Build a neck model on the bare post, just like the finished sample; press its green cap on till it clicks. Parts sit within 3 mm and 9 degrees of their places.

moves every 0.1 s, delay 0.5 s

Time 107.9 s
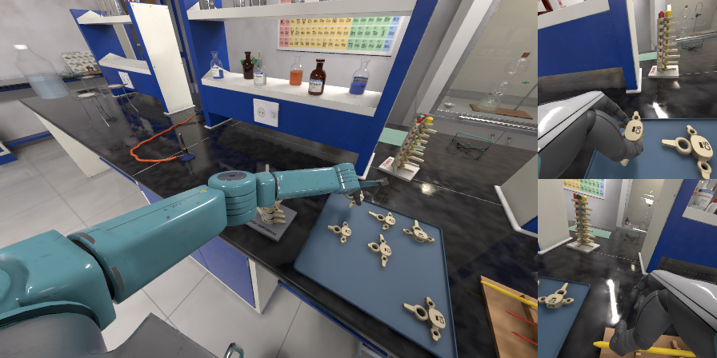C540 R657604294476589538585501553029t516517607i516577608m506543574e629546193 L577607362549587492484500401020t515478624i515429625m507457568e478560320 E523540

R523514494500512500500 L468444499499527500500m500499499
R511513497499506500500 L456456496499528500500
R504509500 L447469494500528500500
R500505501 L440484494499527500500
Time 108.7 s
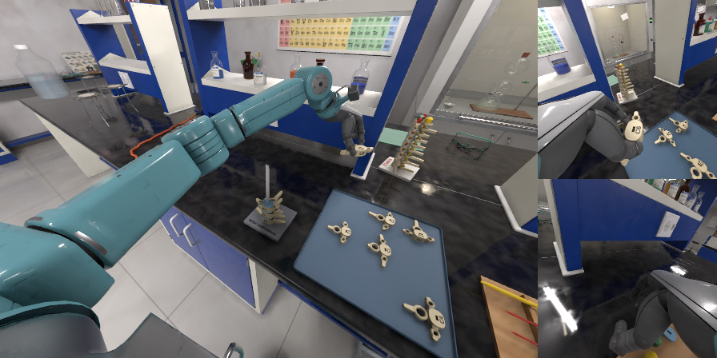C540 R692612283500590544600501498029t516517607i516577608m506543574e630550202 L556560360532587462424500435020t515478624i515429625m507456563e461541328 E523540

L441505494499521501500
L452506495499517501500
L466509496499512501500
L482511498
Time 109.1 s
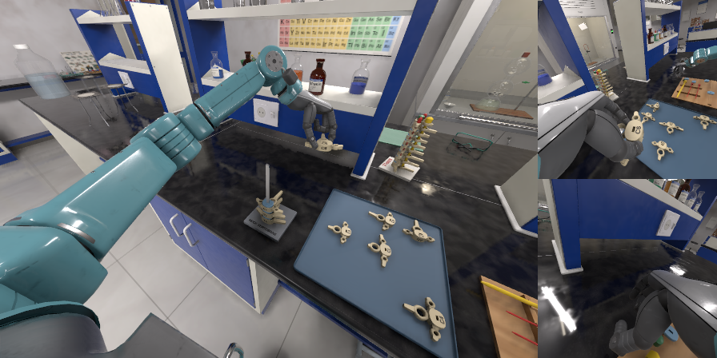C540 R692612283501590543600500498029t516517607i516577608m506543574e630551202 L529557357518587454406501466020t515478624i515429625m507456563e446544330 E523540

L494511500499502501500
L499508500
L501504500
L501501500500500500500
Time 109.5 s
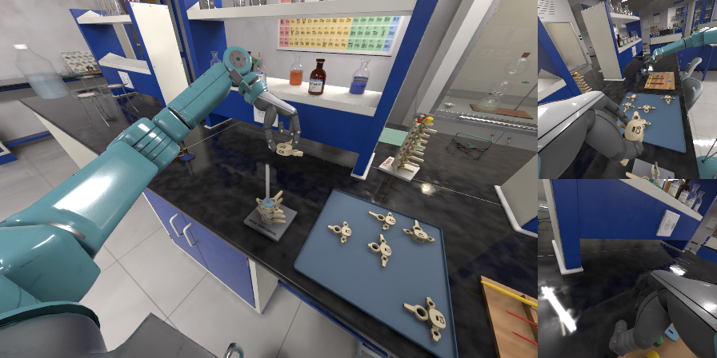C540 R692612283501590543600500498029t516517607i516577608m506543574e630551202 L506559355504587451400500492020t515478624i515429625m507456563e438546329 E523540

hold
L500500500
hold
L499500499
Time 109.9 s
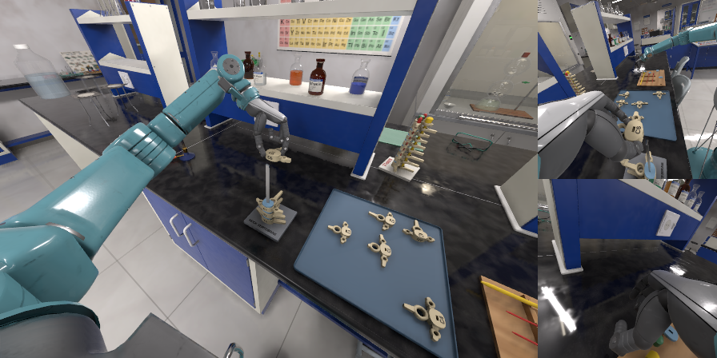C540 R692613283501590543600500498029t516517607i516577608m506543574e630551202 L503562354502587450400500496020t515478624i515429625m507456563e437548329 E523540

L495500494502500500500
L491499490503499499500e478503496
L490499490503499499500
L493500492502499499500
L497503496
L499505499
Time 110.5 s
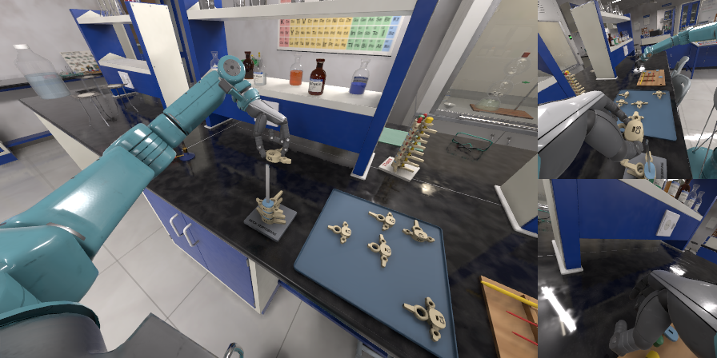C540 R692613283501590543600500498029t516517607i516577608m506543574e630551202 L503562354502587450400500496020t515478624i515429625m507456563e435548329 E523540

L499506500
L499506500
L500504500
L500502500
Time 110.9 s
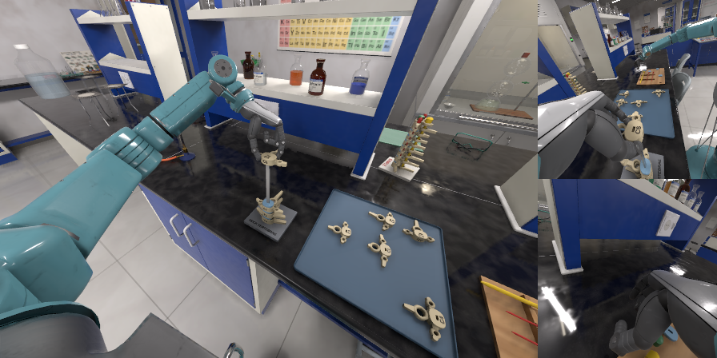C540 R692613283501590543600500498029t516517607i516577608m506543574e630551203 L500563350504589454400501494020t515478624i515429625m507456563e428550328 E523540

hold
hold
L500511500
L500524500
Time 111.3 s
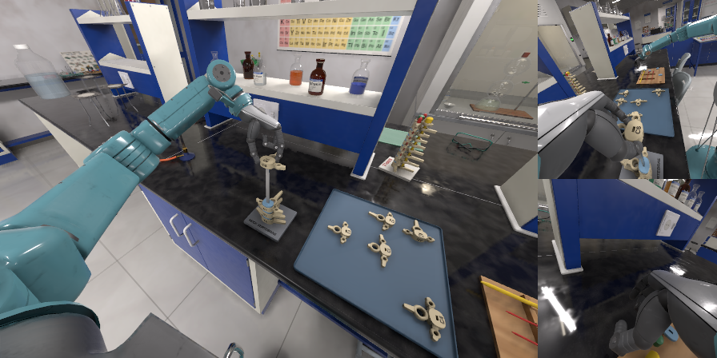C540 R692613283501590543600500498029t516517607i516577608m506543574e630551202 L499565350504589454400501494020t515478624i515429625m507456563e427551327 E523540

L500539499
L500549499
L500554499
L501551499e497520494
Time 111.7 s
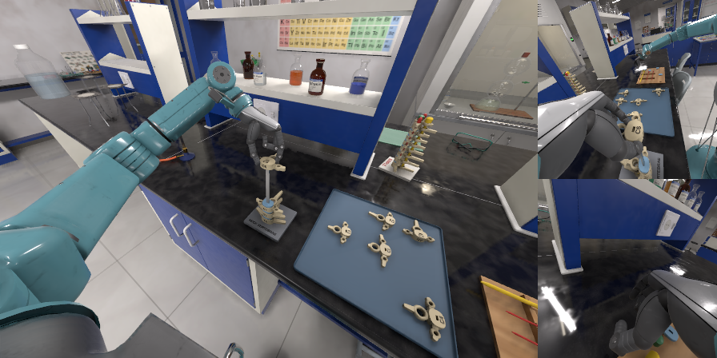C540 R692613283501590543600500498029t516517607i516577608m506543574e630551203 L499566350504589454400501494020t515478624i515429625m507456563e427552327 E523540

L500541500e499514495
L500530500499500500500e500511496
L500519500
L500512500
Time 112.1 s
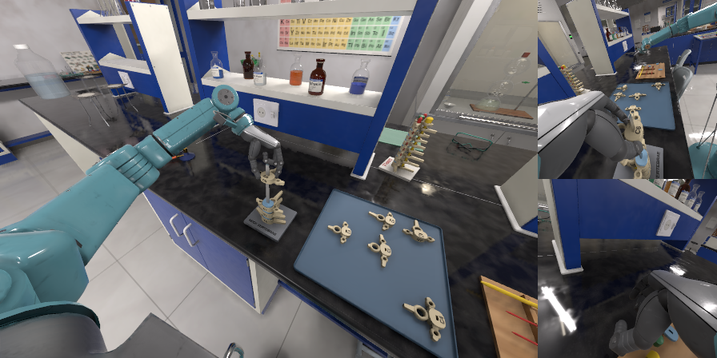C540 R692613283501590543600500498029t516517607i516577608m506543574e630551202 L499583350504589454400501494020t515478624i515429625m507456563e425561324 E523540

hold
hold
hold
Lt501493499i500508499
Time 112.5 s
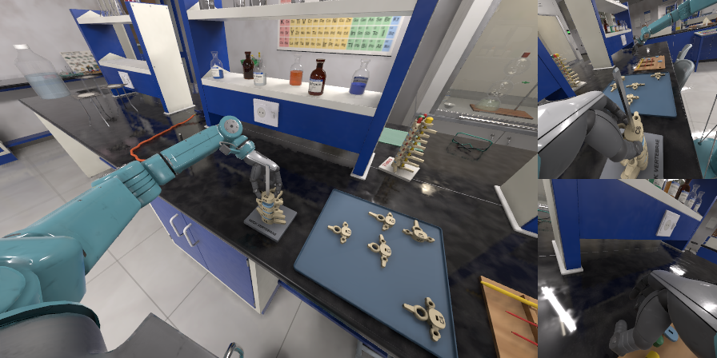C540 R692613283501590543600500498029t516517607i516577608m506543574e630551202 L499599350504588453400501494020t515478624i515430625m507456563e425566323 E523540

Lt500498500i500502500
Lt500501500i500499500
L500500500t500501500
L500493501t500502500i500498500
L500483506t500502500i500498500
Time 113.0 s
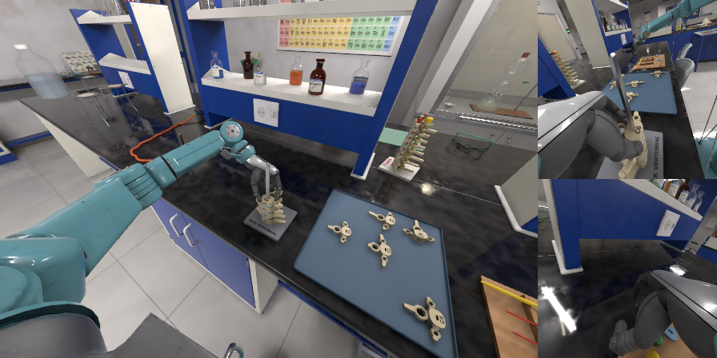C540 R692612283501590543600500498029t516517607i516577608m506543574e630551202 L500601350504588453400501494020t516478624i515430625m507456563e425566323 E523540

L500475519500498500500t500504500i500496500
L500467530500496500500t500503500i500496500m500501504
L502453525499491500500i500497500m500501507
L504439512499486500500t500501500m500501507
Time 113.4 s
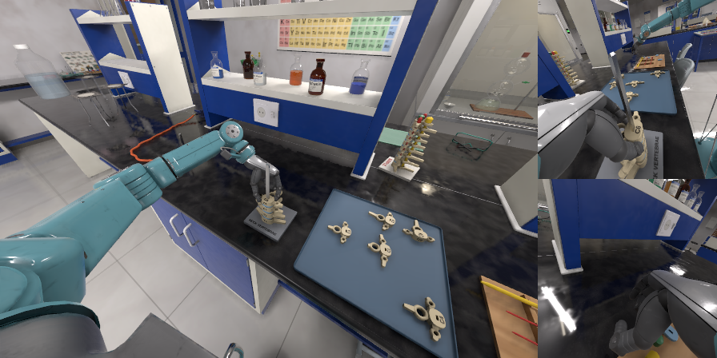C540 R692612283501590543600500498029t516517607i516577608m506543574e630551202 L499601350504588453400501494023t516480624i515428625m507456563e425566323 E523540

L507431503499483500500i500499500m500500506e491471503
L510431501498483499500m500500504e494469503
L517434501497482499500
L524439502497480499500
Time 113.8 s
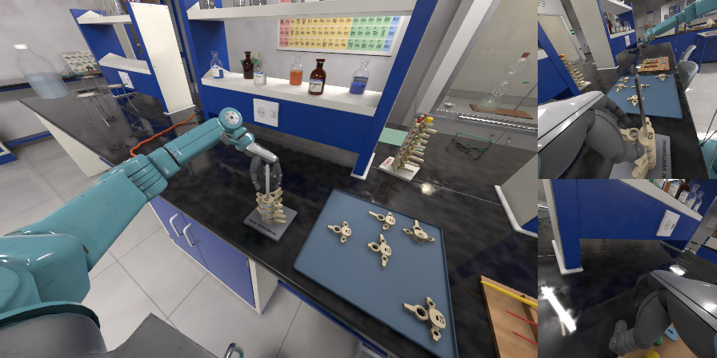C540 R692612283501590543600500498029t516517607i516577608m506543574e630551202 L500589359506588453401501490028t515483624i515424625m507456566e431558326 E523540

L537448500498478498500
L549460499498478498500m500499501
L559475500498479498500
L565488501498480498500
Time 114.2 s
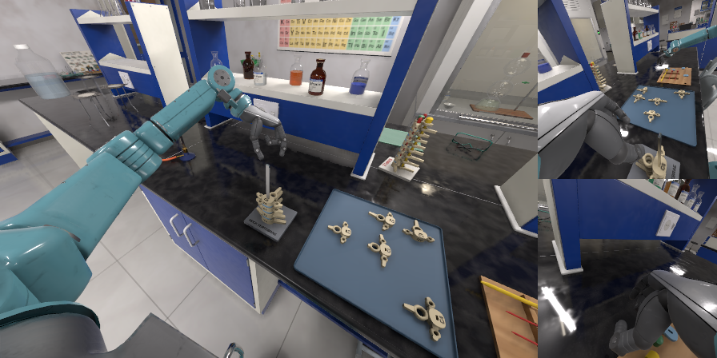C540 R692612283501590543600500498029t516517607i516577608m506543574e630551203 L504560361518587453406501466029t515483624i515423625m507457573e429546328 E523540

L568498501499481498500
L568506501499481498500e544491497
L564520501499479498500e538498495
L557533500499477497500e531508495
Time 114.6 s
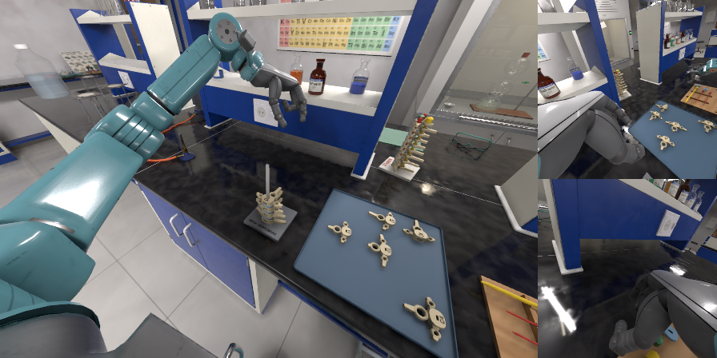C540 R692612283501590543600500498029t516517607i516577608m506543574e630551202 L522539361533585458421501439029t515484624i515422625m507457574e440536330 E523540

L543549500499477497500e522519497
L530560499499478497500e513527498
L518568500500479497500e508532499
L511571500500481498500e507535497
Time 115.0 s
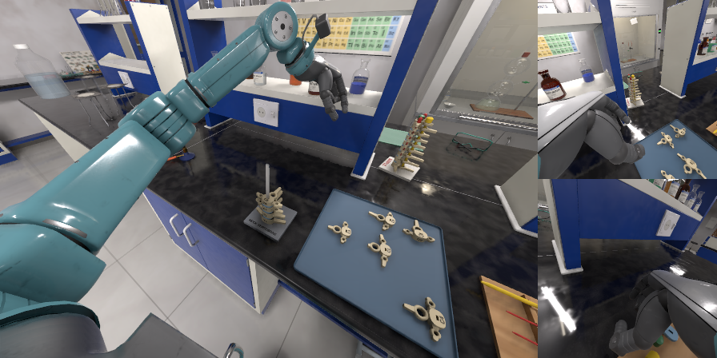C540 R692613283501590543600500498029t516517607i516577608m506543574e630551203 L551539361546583467441501419029t515484624i515422625m507456574e458533328 E523540

L507571500500482498500e508537495
L505570498499482497500e510538492
L504568497499483497500e512538489
L503564497500484498500e515535486
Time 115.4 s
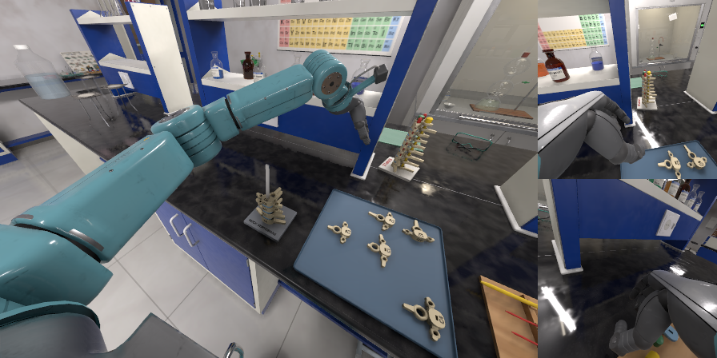C540 R692613283501590543600500498029t516517607i516577608m506543574e630551203 L568560362557580483471501404029t515484624i515422625m507456574e465543327 E523540

L502552498500488499500
L501537499500493499500
L500523500
L499513501500499500500
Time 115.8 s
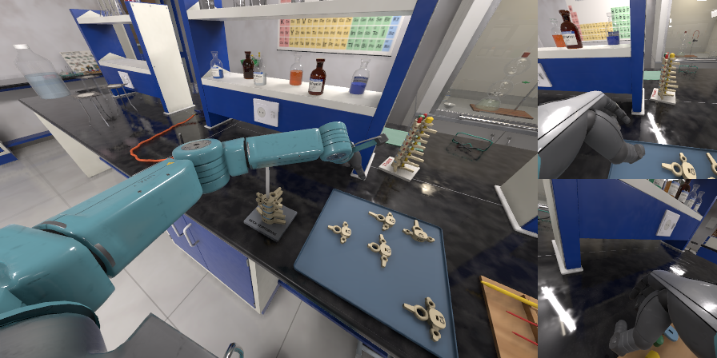C540 R692612283501590543600500498029t516517607i516577608m506543574e630551202 L571590362562578498497500400029t515484624i515422625m507456574e469558324 E523540

L499505500
L500501500
hold
L500500500
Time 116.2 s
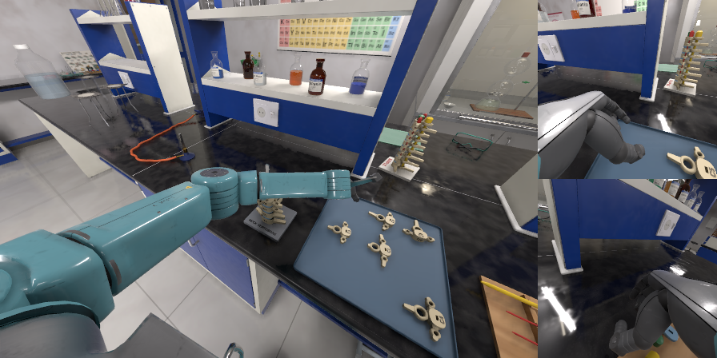C540 R692612283501590543600500498029t516517607i516577608m506543574e630551202 L572610361563577507511500401029t515484624i515422625m507456574e473568319 E523540

B500500498
B500500489
B500500472
B500500456
B500500450
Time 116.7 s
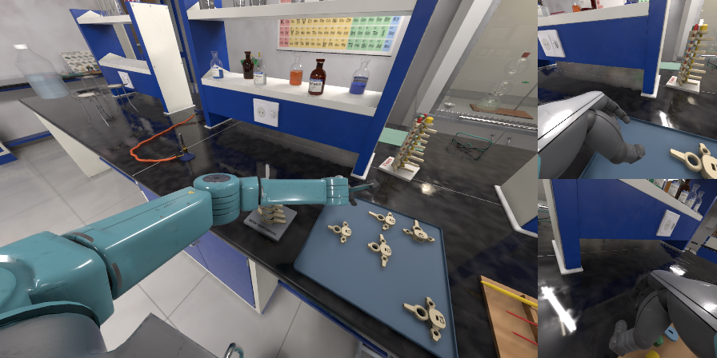C540 R692612283501590543600500498029t516517607i516577608m506543574e630551202 L572612362563577508512500401029t515484624i515422625m507456574e473569319 E523540

B500500455
B500500469
B500500487
hold
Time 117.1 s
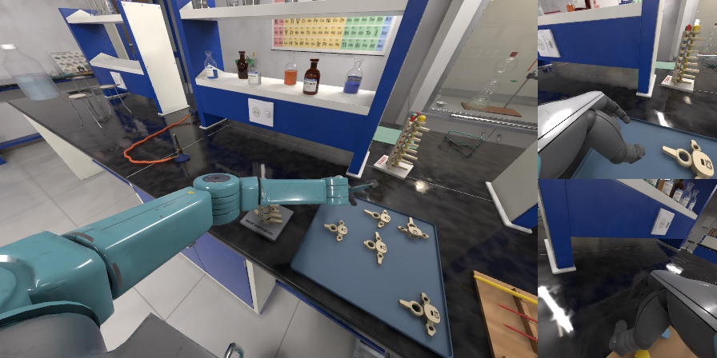C540 R692612283501590543600500498029t516517607i516577608m506543574e630551199 L572612362563577507512500401029t515484624i515422625m507456574e475569319 E523540

hold
hold
hold
R500501500i500499500
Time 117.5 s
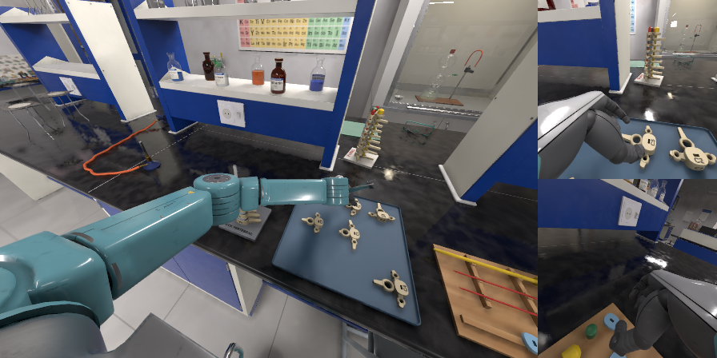C540 R692613283501590544600500498029t516517607i516577608m506543574e630551202 L572612362563577508512500401029t515484624i515422625m507456574e473569319 E523540

R500505500t500501500
R499511500t500503499i500497499m500500499
R500514500t500502500i500499500m500500501
R500514501t500503500i500497500m500500499
R500511501t500501500i500499500m500500501
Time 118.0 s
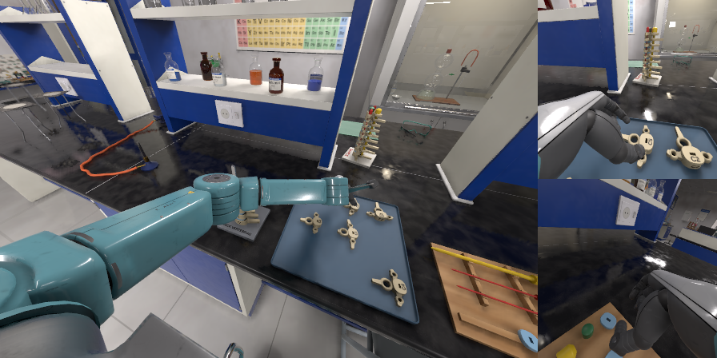C540 R692613283501590543600500498029t516517607i516577608m506543574e630551203 L572612362563577508512500401029t515484624i515422625m507456574e473569319 E523540

R500507500t500501500i500498500m500501500
Rm500500501
hold
hold
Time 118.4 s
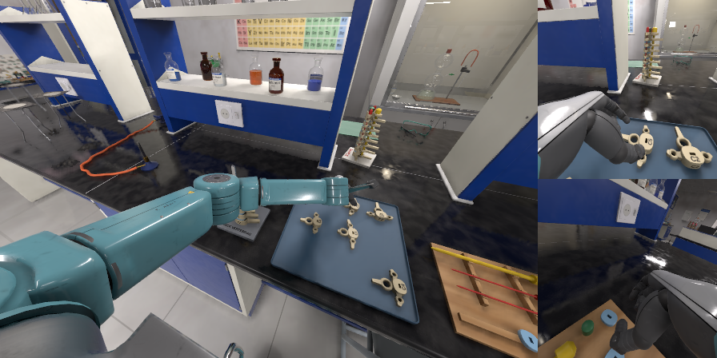C540 R692617283501590543600500498025t516519606i516575607m506543574e629553204 L572612362563577508512500401029t515484624i515422625m507456574e473569319 E523540

R501504504i500501500
R501509508
R500514514
R500517516
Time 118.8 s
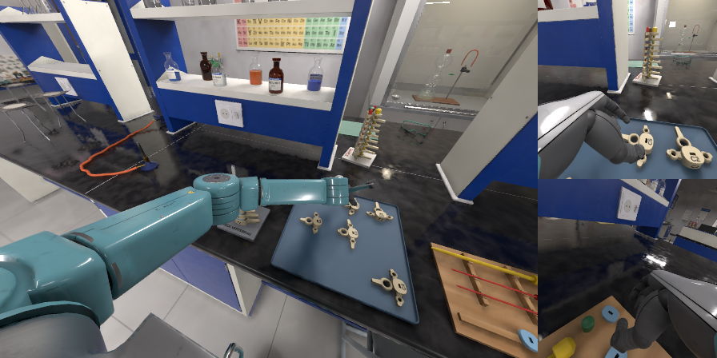C540 R692620283501590543600500498023t516520606i516573607m506544574e629553204 L572612362563577508512500401029t515484624i515422625m507456574e473569319 E523540

R500516514
R500514508
R500510503
R501507501
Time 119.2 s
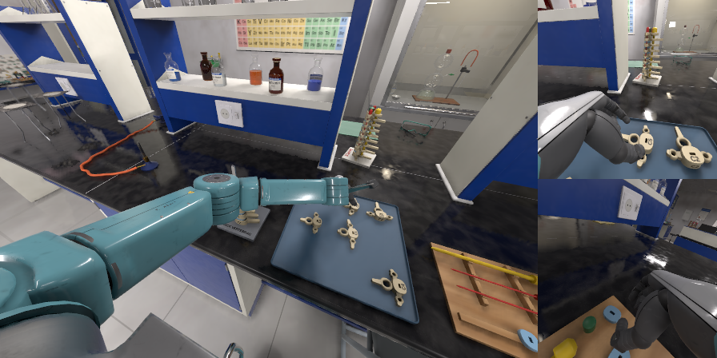C540 R693622285501590543600500498023t516520606i516574608m506543575e629556209 L572612362563577508512500401029t515484624i515422625m507456574e473569319 E523540

R501504500
R500502500
hold
hold
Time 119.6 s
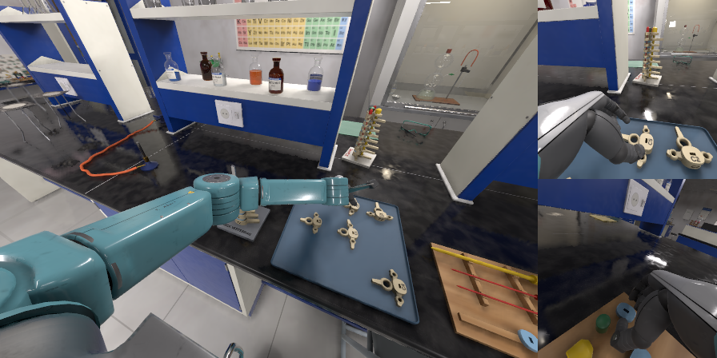C540 R692629290500590543600501498024t516520606i516574608m506543575e628559215 L572612362563577508512500401029t515484624i515422625m507456574e473569319 E523540

R500501500t501503500i500497500 L498492500500502500500
Rt501505500i500495500 L496481501500504501500
L494464502500506501500
R500501500i500495500 L493450502500509502500e484472515
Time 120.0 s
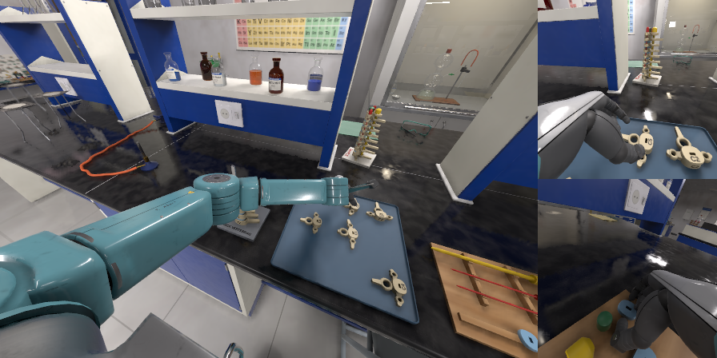C540 R693630290501590543600500498023t516520606i516574608m506543575e627560215 L572612362563577508512500401029t515484624i515422625m507456574e473569319 E523540

Rt500502500i501495500 L491441503500511502500e482465515
Ri501495500 L489438503500513502500e482464513
Rt499498500i500499500 L486435502500513502500e482463511
Rt500500499i500499499m500500499 L483434502500513503500
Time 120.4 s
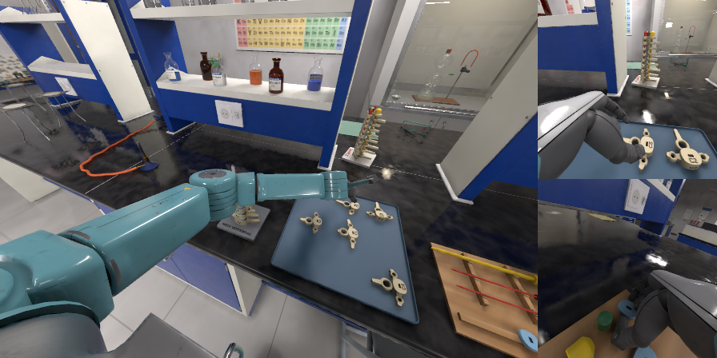C540 R693630290501590543600500498018t517524606i517570608m506543575e627560215 L570604362563578504507500400029t515484624i515422625m507456574e470565321 E523540

R500499500t500503499i500497498m500500497 L478437503500514503500
R500496499t500505499i501496498 L471444504500515503500
R500490499m500500497 L460455505500516502500
R498484500t500504499i501495499m500500497 L449465507501516502500
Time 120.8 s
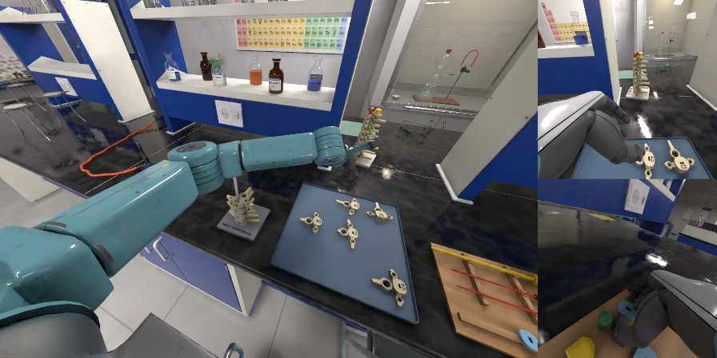C540 R693630290501590543600500498015t517525606i518566608m506543575e627560216 L565578363560580494489501401029t515484624i515422625m507456574e462550327 E523540

R491477503500499500500t500502499i500496499m500500497 L441477507501515503500
R481471506500497500500i500497499m500500497 L436487507501515503500e452498497
R465471509500493500500t500501499m500500497 L435495507501514502500
R451472513501490500500e503484479 L435498507501513502500
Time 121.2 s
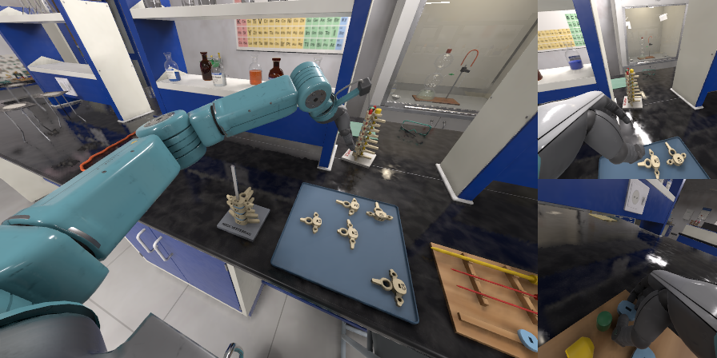C540 R693629290501590543600500498014t517526606i518566607m506543572e628559214 L552554364555582482468501405029t515484624i515422625m507456574e451539330 E523540

R444473516500489500500i501496499m500501498e502485484 L435502506500513503500
R442473517500488501500t500502499i501495498m500501498 L436502505500513503500
R441473518500488501500t500503499m500501498 L435503506500512502500
R441472518500488501500t500504499i500494498m500501498 L434502507501512502500
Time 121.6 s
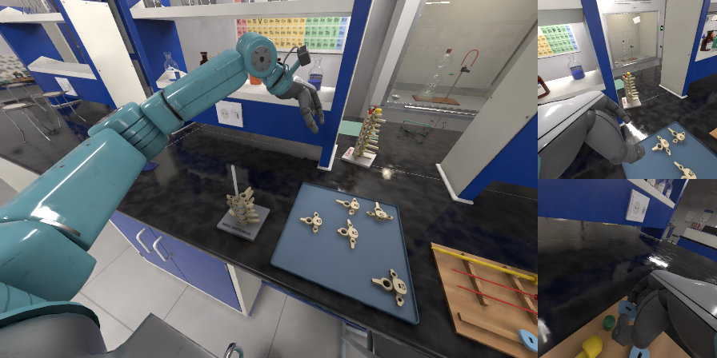C540 R684617293499590543600500503014t517526606i517566608m506544568e629554207 L526546366547584473448502414029t515484624i515422625m507456574e431538329 E523540

R439473517500488501500i501493498 L434504507501513503500
R438473516499488501500m500500498 L436504507501513503500
R440473516499488501500e501493511 L437505507501512502500
R442472516500488501500 L440506506501511502500
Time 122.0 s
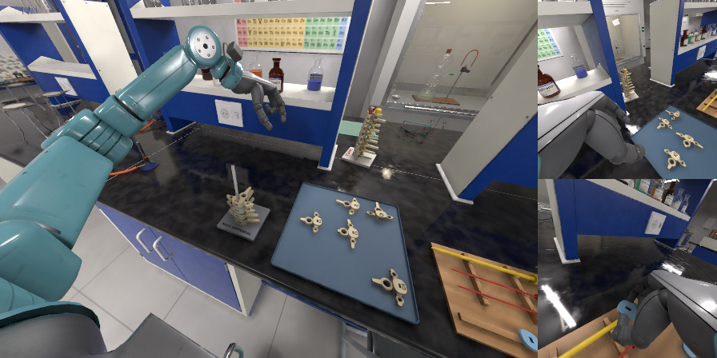C540 R660605300492590543598500519014t517527606i518566608m506545565e630549202 L498546368539586466433501425029t515484624i515422625m507456574e416540324 E523540

R442471517500488500500 L452506504500509502500
R442471518500488500500 L467505503500507502500
R442473519500488501500t500503498i500496498 L480504503500504502500
R442475518500488501500t500502498m500500501e494491535 L489503502500502502500
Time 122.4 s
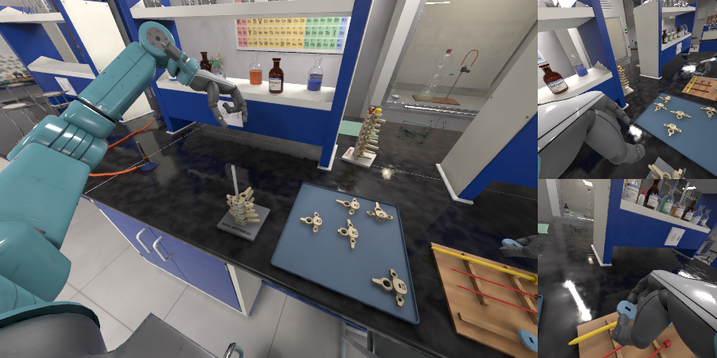C540 R634594306485590541593500536014t517526607i517566608m506545563e630547205 L470547371531587462421502439029t515484624i515422625m507456574e408541320 E523540

R441475517500488500500t500501499e492488537 L495502501
R439475516500488500500i501496498m500500502e488488541
R439477517500488501500m500499502e485490542
R439479517500488501500m500499502e482490542
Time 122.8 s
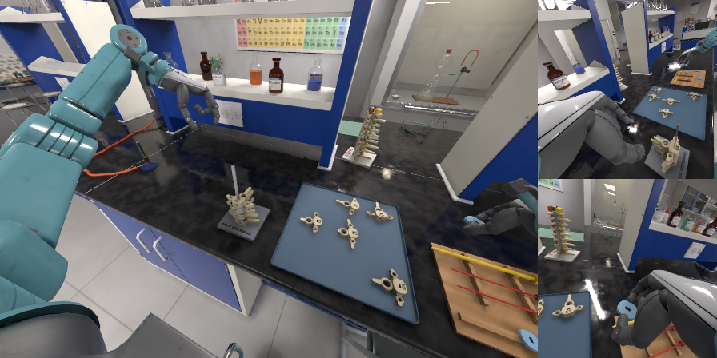C540 R609582314478590538586500551014t517526607i517566608m506545563e629545217 L454549373526588460415501448029t515484624i515422625m507456574e407539320 E523540

R438483516500488500500t500502499e478490543
R436486517500488500500t500503499e473490544
R435489519500488500500i501495498m500501499e469491543
R435492520500488501500t500504498i501494498m500501498e464494542
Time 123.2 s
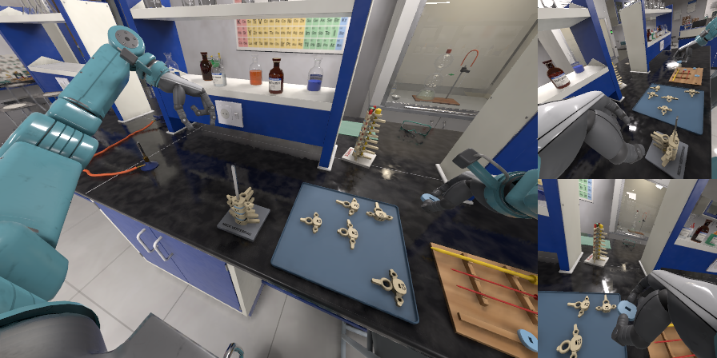C540 R583571321471590533576500565014t518526607i517566608m506545564e625541234 L453550373524588460414500448029t515484624i515422625m507456574e407539320 E523540

R435496520500489501500e461495539
R435498519501489500500m500500498e458496536
R434499517501488500500t500504498e458497531
R435500515500488500500e455498528
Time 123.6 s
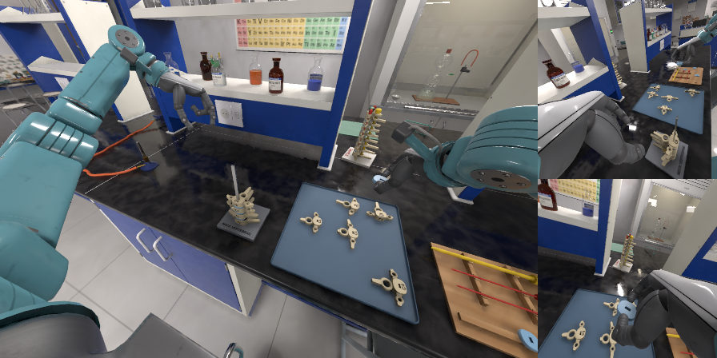C540 R555565329466590527563500578014t518526607i518566608m506544565e614536253 L453550373524588460415500448029t515484624i515422625m507456574e407539320 E523540

R436500517500489501500e452499525
R436500519501489501500e450497521
R436500519501488501500e449484515
R438499518501489500500e447479510
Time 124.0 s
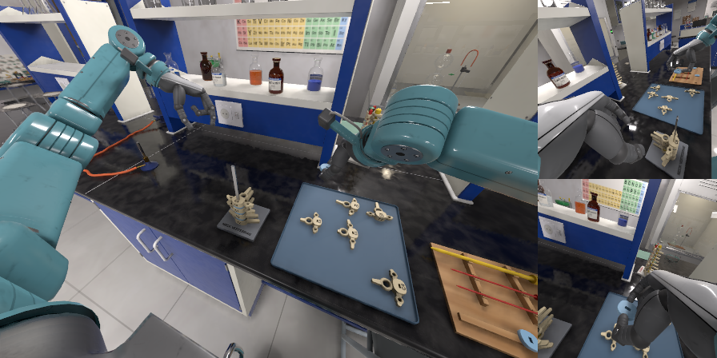C540 R527564337462590521549500587014t518527606i518566608m506545563e596534269 L453550373524588460415500448029t515484624i515422625m507456574e407539320 E523540

R449500515501491500500e453490507
R463504511501494501500e466500504
R481508507501497501500e483506502
R495510503
